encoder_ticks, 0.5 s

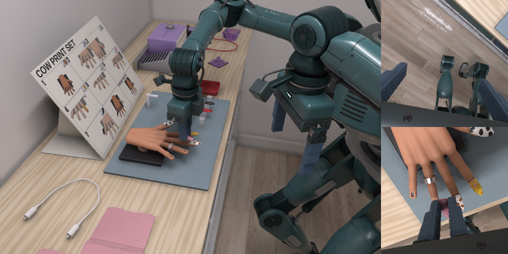R joints 106 20 -106 83 -73 82 -85, 504 -72 100, 0 0 -100, -58 -81 0, 13. L joints 127 52 -92 109 -59 107 -118, 367 218 277, 0 0 -100, 0 -100 0, 110. Torso joints 290. Base. Camera 635 644 666, -16 -78 -60, -98 19 1
3259,2281,842,2996,1214,2980,1084,13,3490,2637,997,3291,1376,3264,702,110,290,0,0,2048

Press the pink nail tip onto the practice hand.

3233,2238,837,2964,1204,2963,1113,9,3490,2638,997,3291,1376,3264,702,110,290,0,0,2048
